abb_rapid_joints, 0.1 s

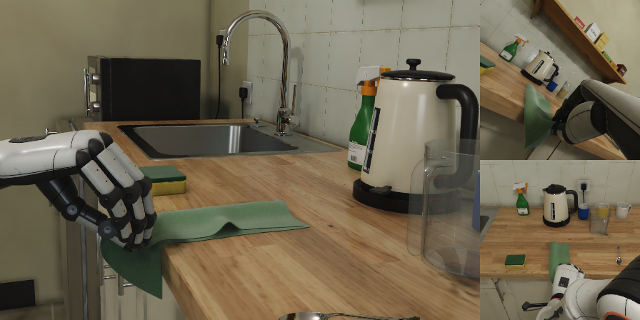R joints -45 13 142 -134 76 135, 544 183 930, 61 -15 -78, 76 -19 63, 0, tips 20 53 178, 29 73 179, 4 75 180, -18 70 173, -39 73 155. Torso joints 480. Camera 438 -448 1156, 36 91 -21, 93 -36 3
MoveAbsJ [-45.3,13.5,142.3,-134.1,76.2,135.1], vmax, fine, tool0;
g_MoveTo 0.0;
Set_thumb [20.3,53.3,177.9];
Set_index [29.0,73.1,178.8];
Set_middle [3.9,74.9,180.0];
Set_ring [-18.0,69.8,172.8];
Set_little [-38.7,72.5,155.3];
Set_torso [480.0];

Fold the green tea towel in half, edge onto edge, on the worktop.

MoveAbsJ [-45.5,13.6,142.5,-134.0,76.3,135.3], vmax, fine, tool0;
Set_thumb [25.3,89.3,163.9];
Set_index [28.0,57.1,172.8];
Set_middle [5.9,66.9,175.0];
Set_ring [-19.0,76.8,174.8];
Set_little [-40.7,78.5,156.3];
